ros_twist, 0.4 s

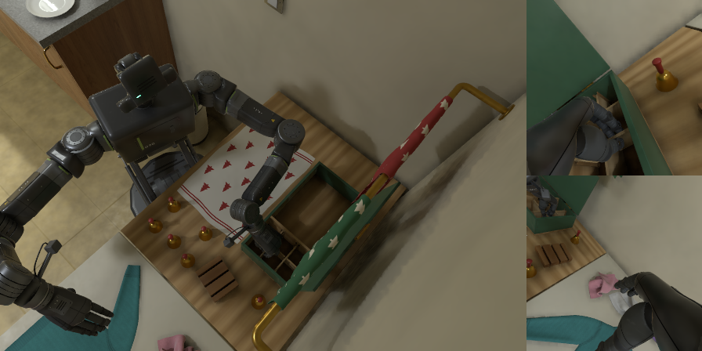R 520 -381 1062, 0 0 -100, 85 52 0, 96, tips 15 -12 123, 21 106 124, 4 106 125, -13 107 122, -28 104 102. L 607 124 834, 2 1 -100, -94 -34 -2, 0, tips 16 -40 125, 24 -53 126, 5 -55 125, -10 -43 56, -22 -42 51. Base. Camera 785 -97 2052, -32 28 -91, 54 84 7

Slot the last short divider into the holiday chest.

right_twist: {linear: {x: 0.000, y: 0.000, z: 0.000}, angular: {x: 0.00, y: 0.00, z: 0.00}}
right_gripper: {position: 0.096}
right_thumb: {thumb_x: 0.000, thumb_y: 0.000, thumb_z: 0.000}
right_index: {index_x: 0.000, index_y: 0.000, index_z: 0.000}
right_middle: {middle_x: 0.000, middle_y: 0.000, middle_z: 0.000}
right_ring: {ring_x: 0.000, ring_y: 0.000, ring_z: 0.000}
right_little: {little_x: 0.000, little_y: 0.000, little_z: 0.000}
left_twist: {linear: {x: -0.001, y: 0.000, z: -0.019}, angular: {x: 0.00, y: 0.00, z: 0.00}}
left_gripper: {position: 0.000}
left_thumb: {thumb_x: 0.000, thumb_y: 0.000, thumb_z: 0.000}
left_index: {index_x: 0.000, index_y: 0.000, index_z: 0.000}
left_middle: {middle_x: 0.000, middle_y: 0.000, middle_z: 0.000}
left_ring: {ring_x: 0.000, ring_y: 0.000, ring_z: 0.000}
left_little: {little_x: 0.000, little_y: 0.000, little_z: 0.000}
cmd_vel: {linear: {x: 0.000, y: 0.000}, angular: {z: 0.000}}
